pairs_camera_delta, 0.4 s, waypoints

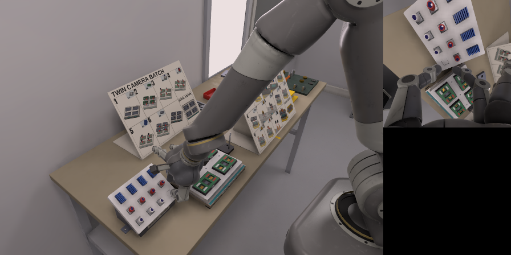R -59 177 812, -32 57 76, -29 -82 50, 24, tips 0 -25 176, 30 125 157, 0 22 178, -30 125 157. Base. Camera 739, 0 -81 -59

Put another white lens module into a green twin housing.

position x=-3 y=+9 z=-9 rotation rx=+1.5 ry=-0.7 rz=+1.1 grip=+1 thumb thumb_x=+0 thumb_y=+0 thumb_z=+0 index index_x=+0 index_y=+0 index_z=+1 middle middle_x=+0 middle_y=+0 middle_z=+0 ring ring_x=+0 ring_y=+0 ring_z=+0
